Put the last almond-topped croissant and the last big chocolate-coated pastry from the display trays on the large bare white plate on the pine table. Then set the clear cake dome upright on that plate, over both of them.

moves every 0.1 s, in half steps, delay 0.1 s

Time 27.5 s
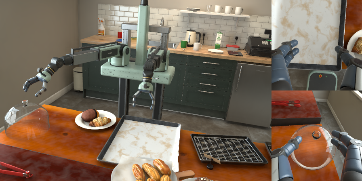C521 R354642595454557432412480543073t500454645i512544647m488544647e396607658 L523658599490589456402498518092t500555646i512446647m488446647e533604651

R500498500t500506500i500494500m500494500 L570496475505490496500
Rt500501500i500499500m500499500 L554496483503492496500
Rt500505500i500497500m500497500 L539498488
Rt500499500i500502500m500502500 L522498494
Ri500502500m500502500 L510498497
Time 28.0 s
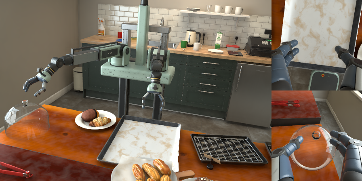C521 R354642595454557432412480543066t500458646i512541647m488541647e396607657 L536657595495591458401499512092t500555646i512446647m488446647e542603645

hold
hold
hold
R494508492t500501500i500499500m500499500
R488518484i500499500m500499500
R481532476t500506500i500496500m500496500
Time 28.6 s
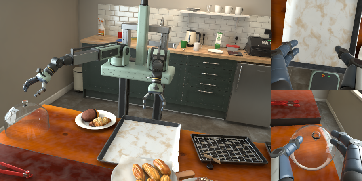C521 R353642594454557432412480543069t500456645i512542647m488542647e396607657 L537657594495591458401500512092t500555646i512446647m488446647e543603645

R479540470t500505500i500495500m500495500
R480544472t500505500i500495500m500495500
R481542476t500507499i500494499m500494499
R486536480t500504500i500496500m500496500
R488532486t500507499i500494499m500494499
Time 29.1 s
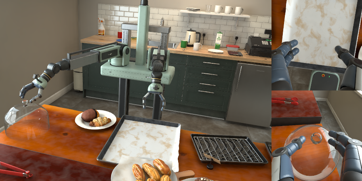C521 R349651589454557432412480543054t500464645i512536646m488536646e392614651 L537657594495591458401500512092t500555646i512446647m488446647e543603645

R493524490t500503500i500496500m500496500
R495518494t500507499i500495500m500495500
Rt500515497i500489499m500489499
Rt500503500i500498500m500498500
Rt500495502i500502501m500502501
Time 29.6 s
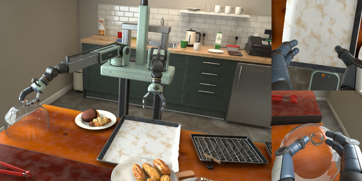C521 R348655587454557432412480543035t500475644i512527646m488527646e390619649 L537657594495591458401500512092t500555646i512446647m488446647e543603645

Rt500495502i500501501m500497501
Rt500498501i500501501m500496501
Rm500495500
Rm500495500
Rm500494500
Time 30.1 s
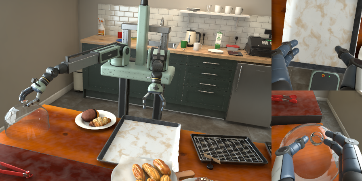C521 R348655587454557432412480543039t500471646i512529647m488524647e390619649 L537657594495591458401500512092t500555646i512446647m488446647e543603645

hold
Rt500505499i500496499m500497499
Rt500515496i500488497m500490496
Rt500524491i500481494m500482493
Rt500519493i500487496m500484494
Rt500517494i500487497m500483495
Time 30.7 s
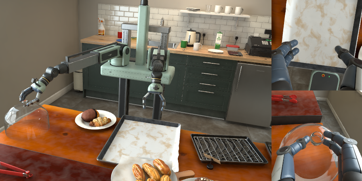C521 R348655587454557432412480543029t500475645i512523646m488520647e390619649 L537657594495591458401500512092t500555646i512446647m488446647e543603645

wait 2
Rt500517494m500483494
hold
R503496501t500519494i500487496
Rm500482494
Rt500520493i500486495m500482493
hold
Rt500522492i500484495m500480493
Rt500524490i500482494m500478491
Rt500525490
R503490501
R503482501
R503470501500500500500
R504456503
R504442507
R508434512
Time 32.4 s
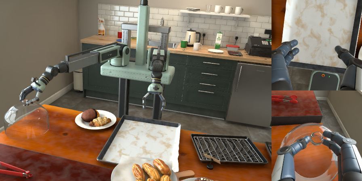C521 R348653587454558432412480543029t500476645i512523646m488520647e390616649 L537657594495591458401500511092t500555646i512446647m488446647e543603645

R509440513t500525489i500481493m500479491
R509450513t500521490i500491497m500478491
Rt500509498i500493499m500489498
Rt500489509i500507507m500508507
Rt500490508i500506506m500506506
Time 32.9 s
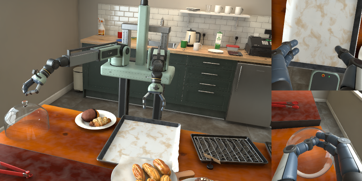C521 R349643589454557432412480543000t500498637i512505641m488503641e392608651 L537657594495591458401500512092t500555646i512446647m488446647e543603645

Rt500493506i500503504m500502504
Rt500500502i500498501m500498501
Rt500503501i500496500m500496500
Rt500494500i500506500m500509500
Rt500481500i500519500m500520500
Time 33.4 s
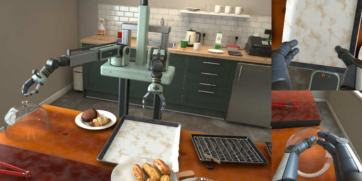C521 R349643589454557432412480543000t500490645i512509646m488506647e392608651 L537657594495591458401500512092t500555646i512446647m488446647e543603645

Rt500477500i500522500m500520500
Ri500518500m500519500
hold
hold
hold
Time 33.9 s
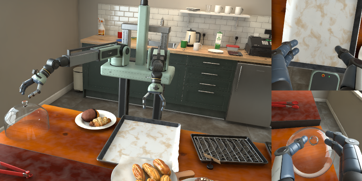C521 R349643589454557432412480543044t500468646i512530647m488529647e391608651 L537657594495591458401500512092t500555646i512446647m488446647e543603645

hold
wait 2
R500510496
R499526489498500501500
R497540484
R496548482496500502500
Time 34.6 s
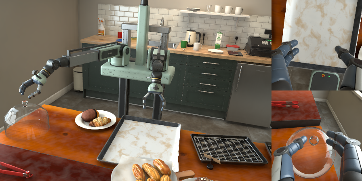C521 R349644588454557432412480543048t500467646i512532647m488532647e391609651 L537657594495591458401500512092t500555646i512446647m488446647e543603645

R495544485
R497540488
R496530493
R498522496
R499512498
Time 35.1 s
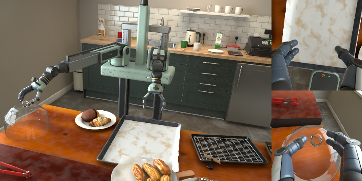C521 R348653585454556431412480543048t500467646i512532647m488532647e390618648 L537657594495591458401500512092t500555646i512446647m488446647e543603645

hold
hold
Rt500505500i500495500m500495500
hold
Rt500505500i500495500m500495500
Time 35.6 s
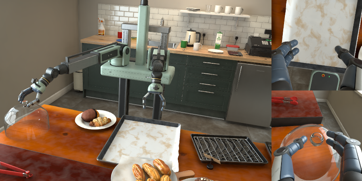C521 R348655585454556431412480543046t500468646i512531647m488531647e390619648 L537657594495591458401500512092t500555646i512446647m488446647e543603645

Rt500505500i500495500m500495500
Rt500505500i500495500m500495500
Rt500505500i500495500m500495500
Rt500500499i500499500m500495500
Rt500502500m500499500
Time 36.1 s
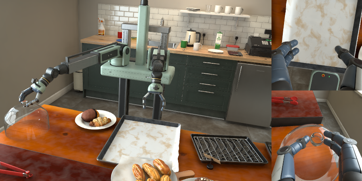C521 R348655585454556431412480543033t500474646i512525647m488523647e390619648 L537657594495591458401500511092t500555646i512446647m488446647e543603645

Rt500512497i500492498m500493498
Rt500522492i500484495m500486495
Rt500528487i500479492m500480492
Rt500527488m500480492
Ri500478492m500479492
hold
Ri500479493
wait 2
R501488502
R501478502
R502464504501498502500
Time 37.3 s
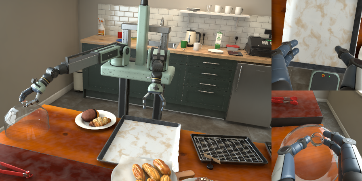C521 R348655585454556431412481544029t500476645i512523646m488522646e390619648 L537657594495591458401500511092t500555646i512446647m488446647e543603645

R503448505
R506438508
R511434513
R511444513
R509456513
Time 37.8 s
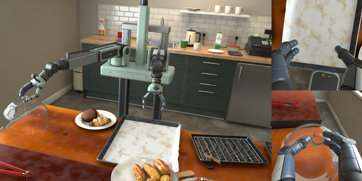C521 R349647586454556431412480543029t500477645i512523646m488522646e391612649 L537657594495591458401500512092t500555646i512446647m488446647e543603645

R506470508
hold
hold
hold
hold
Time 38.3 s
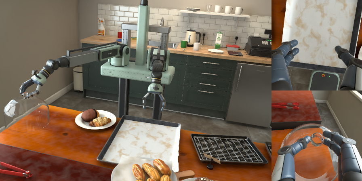C521 R349643587454556431412480543029t500477645i512523646m488522646e392608650 L537657594495591458401500511092t500555646i512446647m488446647e543603645

hold
hold
R503490505
hold
hold
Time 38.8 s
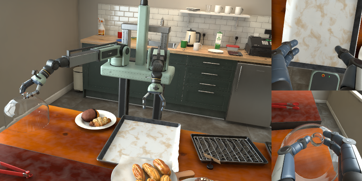C521 R349643587454556431412480543029t500477645i512523646m488522646e392608650 L537657594495591458401500511092t500555646i512446647m488446647e543603645

hold
hold
R511482504
R520470508
R533454513
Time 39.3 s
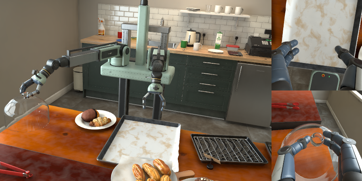C521 R350642587454556431412480543029t500477645i512523646m488522646e392608650 L537657594495591458401500512092t500555646i512446647m488446647e543603645

R546440516
R562432521
R579430526
R594438532
R606454535502500499500
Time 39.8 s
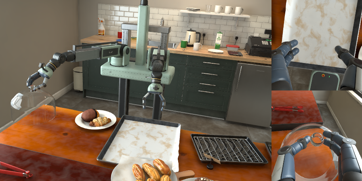C521 R361631591454556431412480543029t500477645i512523646m488522646e401599654 L537657594495591458401500511092t500555646i512446647m488446647e543603645

R612470537
R614484538
R614490538
R614492538
R614492538
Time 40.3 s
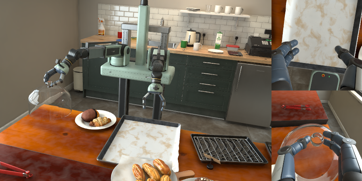C521 R384627598454557432412480543029t500477645i512523646m488522646e420595661 L537657594495591458401500511092t500555646i512446647m488446647e543603645

R614492538
R614492538
R616494537501500497500
R616494537
R614494538
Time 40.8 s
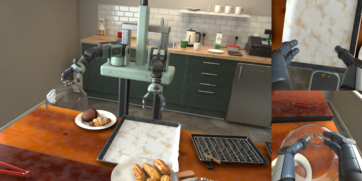C521 R407627605454557432412480543029t500477645i512523646m488522646e441595670 L537657594495591458401500511092t500555646i512446647m488446647e543603645

R612492537
R607492537
R602492535
R596494533
R590498529
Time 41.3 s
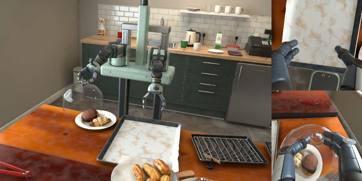C521 R430627612455557432412481543028t500477645i512523646m488522646e459595678 L537657594495591458401500511092t500555646i512446647m488446647e543603645

R585504527502500499500
R570520524
R554536518
R533548513
R517554507
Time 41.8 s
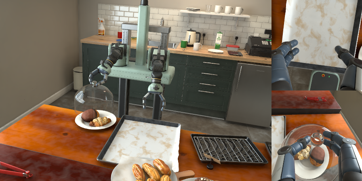C521 R445632617455558432412481543029t500477645i512523646m488522646e472598683 L537657594495591458401500511092t500555646i512446647m488446647e543603645

R506552504
R504548503
R502542504
R502534504
R502530504
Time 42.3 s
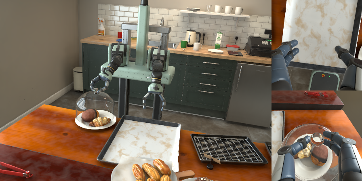C521 R446643617455558432412481543029t500477645i512523646m488522646e474607684 L537657594495591458401500511092t500555646i512446647m488446647e543603645

R501524502
R501518502
R501512502
hold
hold
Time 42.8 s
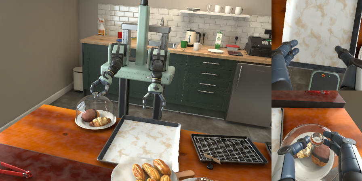C521 R446649617455558432412481543029t500477645i512523646m488522646e474612684 L537657594495591458401500512092t500555646i512446647m488446647e543603645

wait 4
R499496503
hold
hold
R499500503t500520493i500484495m500484495
Rt500507498i500494499m500495499
Rt500499500i500501500m500501500
Rt500497500i500503500m500503500 L500498500
R500500500t500496500i500505500m500505500
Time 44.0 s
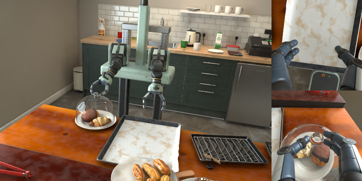C521 R446649617455558432412481543032t500474645i512524647m488523647e474613684 L537657594495591458401500512092t500555646i512446647m488446647e543603645

Rt500485500i500515500m500516500
Rt500484500i500513500m500514500
Rt500490500i500509500m500510500
Rt500498500
hold
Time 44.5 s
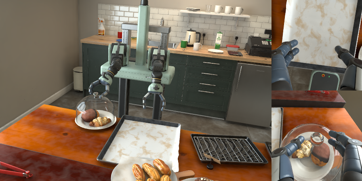C521 R446649617455558432412481543060t500460646i512538647m488538647e474613684 L537657594495591458401500512092t500555646i512446647m488446647e543603645

R500496500t500498500i500504500m500504500
R502484504t500497500
R505466511t500495500i500506500m500506500
R513446522503502496500t500495500i500505500m500505500
R520432532505504493500t500495500i500505500m500505500
R527430542513508485500t500494500i500506500m500506500
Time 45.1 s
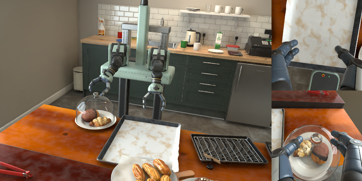C521 R448644619455559433412481543071t500455646i512544647m488544647e474609685 L537657594495591458401500511092t500555646i512446647m488446647e543603645

R534436550519510475500t500494500i500506500m500506500
R538444555525514470500t500493500i500507500m500507500
R540450558528514466500
R540452558530514465500t500496500i500504500m500505500
R540456558528514466500
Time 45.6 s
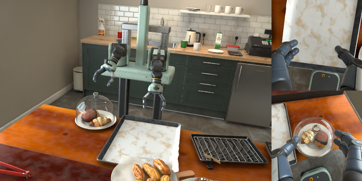C521 R455632631462575446413491548088t500447646i512552647m488552647e477593688 L537657594495591458401500512092t500555646i512446647m488446647e543603645

R535460554525514470500t500498500
R531466545523512473500
R524472535519510480500
R516480523513506485500
R509488513507504492500
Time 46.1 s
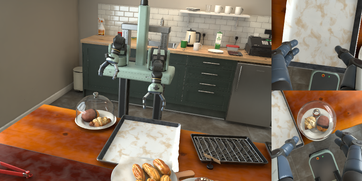C521 R462625641474589462416499554092t500445646i512553647m488554647e477580687 L537657594495591458401500512092t500555646i512446647m488446647e543603645

hold
hold
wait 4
R497500499
hold
hold
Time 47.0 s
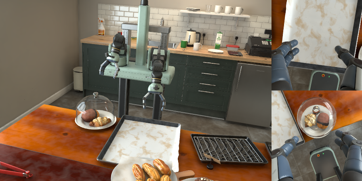C521 R463624642476590465417500555092t500445646i512553647m488554647e476578687 L537657594495591458401500512092t500555646i512446647m488446647e543603645

hold
hold
hold
hold
hold
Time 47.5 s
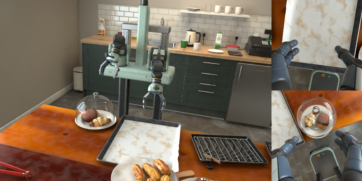C521 R463624642476590465417500555092t500445646i512553647m488554647e476578687 L537657594495591458401500512092t500555646i512446647m488446647e543603645

hold
hold
hold
hold
hold
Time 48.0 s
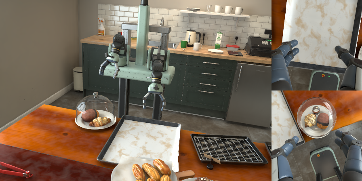C521 R463624642476590465417500555092t500445646i512553647m488554647e476578687 L537657594495591458401500512092t500555646i512446647m488446647e543603645

done
